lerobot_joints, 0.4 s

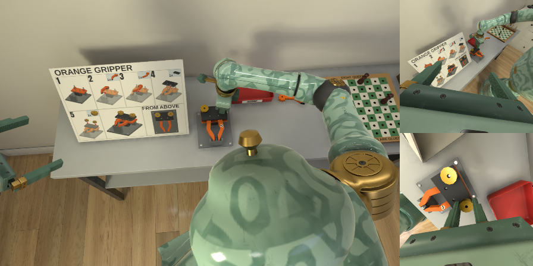R joints 58 39 -69 91 94 -103 -152, 477 -225 90, 0 0 -100, 78 -63 0, 28. L joints 51 72 -17 113 -86 91 -68, 423 267 466, 27 -77 -57, -96 -24 -13, 110. Torso joints 382. Base. Camera 97 67 993, 34 -17 -93, -47 -88 -1
{"right_j1.pos": 57.6, "right_j2.pos": 39.3, "right_j3.pos": -69.4, "right_j4.pos": 90.8, "right_j5.pos": 94.1, "right_j6.pos": -103.4, "right_j7.pos": -151.5, "right_grip.pos": 26, "left_j1.pos": 51.4, "left_j2.pos": 71.7, "left_j3.pos": -17.3, "left_j4.pos": 113.2, "left_j5.pos": -86.4, "left_j6.pos": 91.1, "left_j7.pos": -67.8, "left_grip.pos": 100, "t1.pos": 382.3, "forward.pos": 0.0, "left.pos": 0.0, "turn_left.pos": 0.0}

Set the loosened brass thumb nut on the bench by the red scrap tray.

{"right_j1.pos": 58.5, "right_j2.pos": 40.1, "right_j3.pos": -69.4, "right_j4.pos": 92.2, "right_j5.pos": 95.6, "right_j6.pos": -104.6, "right_j7.pos": -147.9, "right_grip.pos": 17, "left_j1.pos": 51.4, "left_j2.pos": 71.8, "left_j3.pos": -17.2, "left_j4.pos": 113.3, "left_j5.pos": -86.4, "left_j6.pos": 91.1, "left_j7.pos": -67.7, "left_grip.pos": 100, "t1.pos": 382.3, "forward.pos": 0.2, "left.pos": 0.1, "turn_left.pos": 0.0}
